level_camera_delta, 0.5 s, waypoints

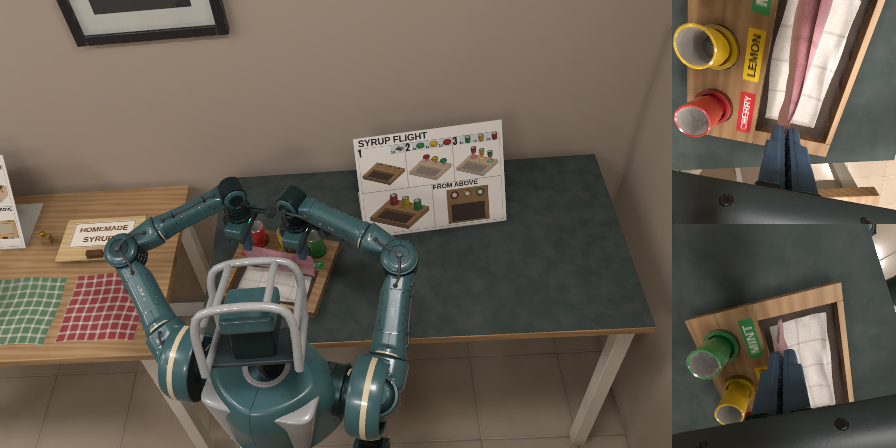R -223 1395 1100, 0 100 0, -28 0 -96, 2. L -375 1396 1144, 0 100 0, -29 0 -96, 2. Base. Camera 1547, -7 76 65, 100 10 0

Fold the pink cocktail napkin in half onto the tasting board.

R500500500500500500501 L500500500500500500501 B493529506
